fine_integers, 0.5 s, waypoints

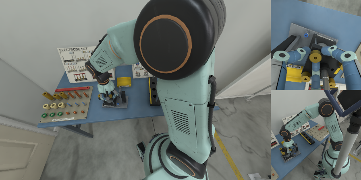R 395 204 1008, -1 0 -100, 59 81 0, 27, tips 0 -22 147, 19 11 147, -19 11 147. Base. Head -24 54. Camera 39 180 1520, 53 -24 -81, -41 -91 0
39540,20412,100792,-9659,-29832,6,2718,0,-2167,14663,1855,1079,14685,-1872,1084,14713,0,0,0,-4194,9485

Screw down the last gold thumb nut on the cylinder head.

39537,20443,100787,-9716,-29870,-2,455,0,-817,14230,256,206,13972,-208,137,14017,-10,10,0,-4192,9485
